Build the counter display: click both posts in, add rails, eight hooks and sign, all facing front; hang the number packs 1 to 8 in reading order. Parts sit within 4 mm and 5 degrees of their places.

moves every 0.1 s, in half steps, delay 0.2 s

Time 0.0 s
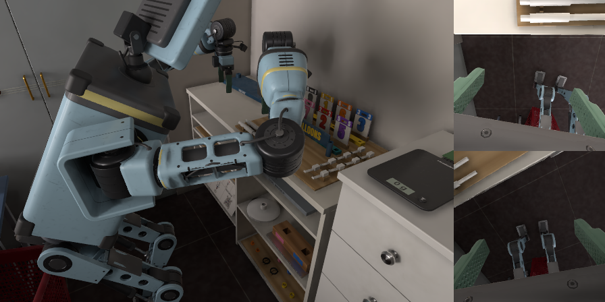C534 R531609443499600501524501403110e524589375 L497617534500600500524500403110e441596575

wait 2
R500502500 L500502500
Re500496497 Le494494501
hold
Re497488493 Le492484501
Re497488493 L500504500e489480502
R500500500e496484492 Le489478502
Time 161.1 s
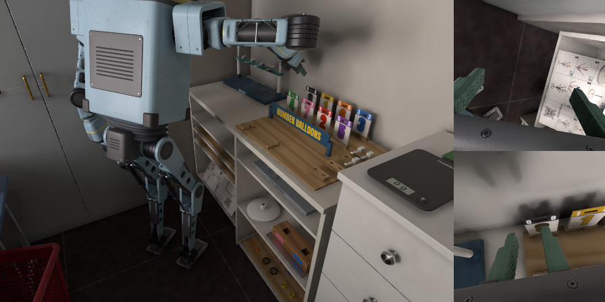C534 R584619576561571536551500414030e557557484 L370757601546580539572441537110e332637574

R530524400
R526520399
R524522399500500500500
R522524398
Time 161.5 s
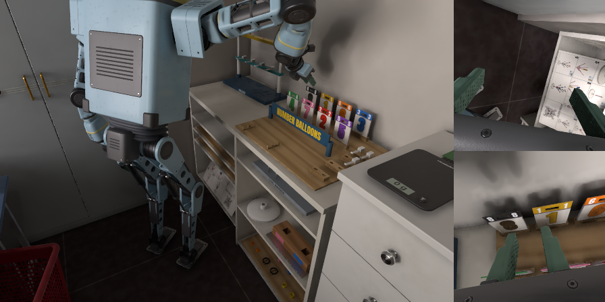C534 R591624557561571536551500414030e551535482 L371757601546580539572441537110e332637574

R522524398
R521524398500500500500
R519526397
R516528399
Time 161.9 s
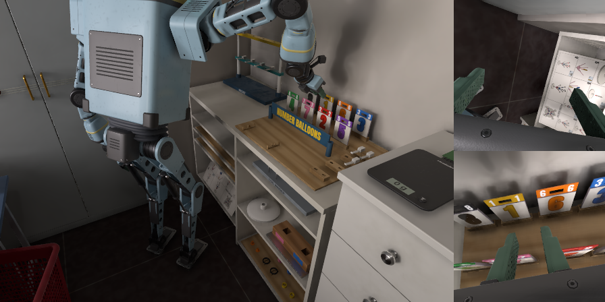C534 R596629534561570536551501414030e543529473 L371757601546580539572441537110e332637574

R514528398
R512526398498502499500
R513528396
R513528396
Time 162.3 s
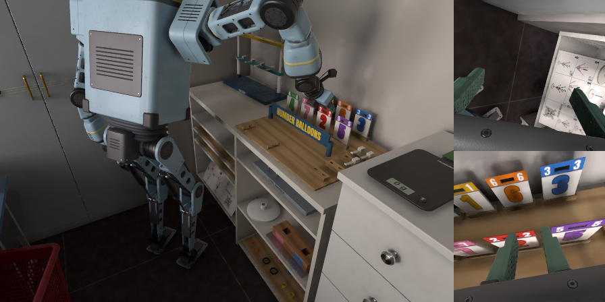C534 R600635509562570536550501413030e533535458 L371757601546580539572441537110e332637574

R510530397500502500500
R510530399
R511532402500502500500
R514532407
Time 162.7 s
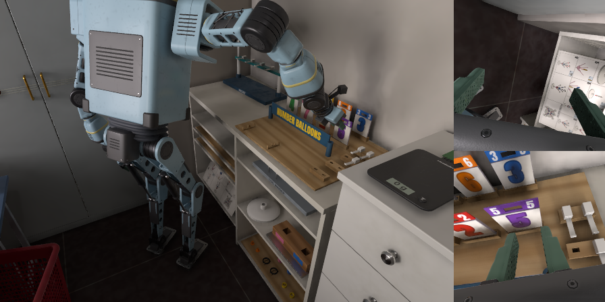C534 R602641489562570536549501413030e523545447 L371757601546580539572441537110e332637574

R515532419500502500500
R517530434e474566489
R518528455498502499500e486556498
R519528474e503542505
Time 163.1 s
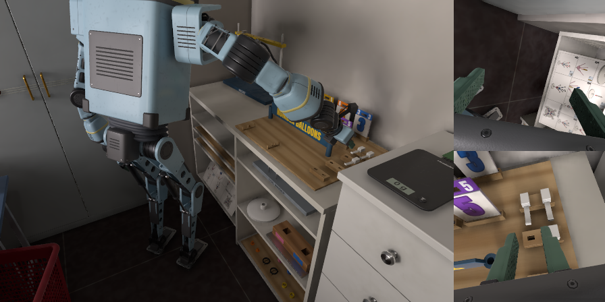C534 R606649468563569535548501412030e510566439 L370757601546580539572441537110e333637574

R521524491
R518518503
R509510504
hold
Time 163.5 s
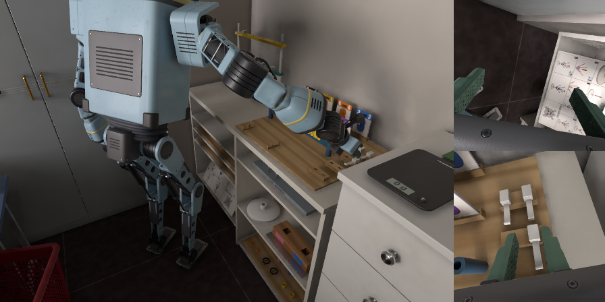C534 R609655465563570535548501412030e512574440 L370757601546580539572441537110e333637574

hold
R500500500
R502504501
R506514500502502501500
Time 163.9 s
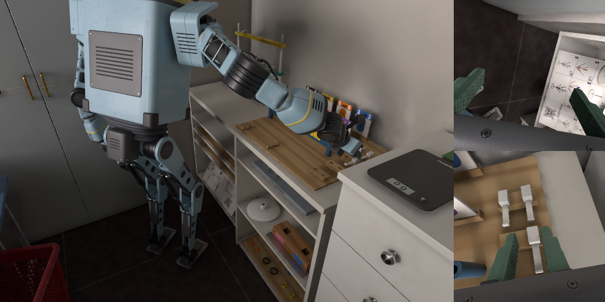C534 R610655465563570534548500412030e512573440 L370757601546580539572441537110e333637574

R510522501502504501500
R514522502
R514516504
R511512505
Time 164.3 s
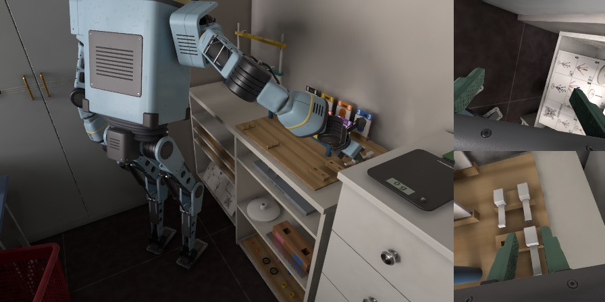C534 R612659465563570534546501411030e514577442 L370757601546580539572441537110e333637574

R507510504
R504506501
hold
hold
